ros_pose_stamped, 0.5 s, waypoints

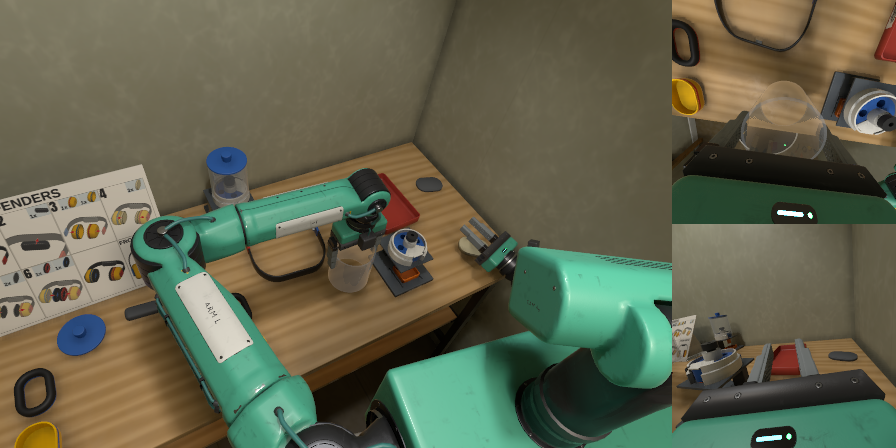R 570 -333 142, 88 45 18, 45 -89 0, 33. L 516 29 200, 0 0 -100, 19 -98 0, 100. Base. Camera 10 311 995, 58 -26 -77, -29 -95 10
right_pose: {position: {x: 0.5697, y: -0.3334, z: 0.1418}, orientation: {x: -0.623, y: -0.150, z: -0.747, w: 0.178}}
right_gripper: {position: 0.0330}
left_pose: {position: {x: 0.5157, y: 0.0286, z: 0.1996}, orientation: {x: -0.996, y: -0.093, z: 0.000, w: 0.001}}
left_gripper: {position: 0.0997}
base: {forward: 0.0000, left: 0.0000, turn_left: 0.000}

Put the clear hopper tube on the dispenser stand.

right_pose: {position: {x: 0.5697, y: -0.3330, z: 0.1420}, orientation: {x: -0.623, y: -0.150, z: -0.747, w: 0.178}}
left_pose: {position: {x: 0.5272, y: -0.0171, z: 0.2625}, orientation: {x: -0.996, y: -0.094, z: 0.001, w: 0.001}}
left_gripper: {position: 0.0937}
